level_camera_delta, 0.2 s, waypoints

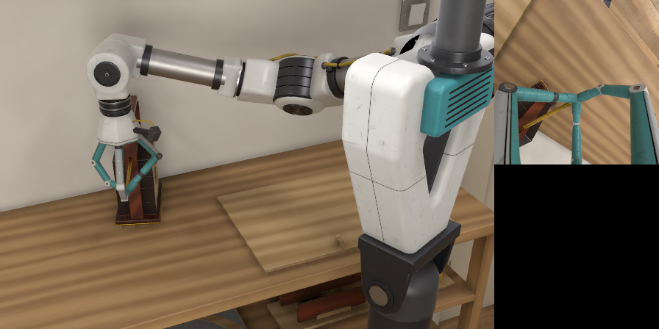R -252 741 1146, 1 100 0, -83 1 -56, 0, tips 0 -4 167, 5 3 167, -4 2 167. Base. Camera 878, -1 50 87, 100 1 0

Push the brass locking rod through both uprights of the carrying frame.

R499500511t500504497i493497497m506496496 B500500500
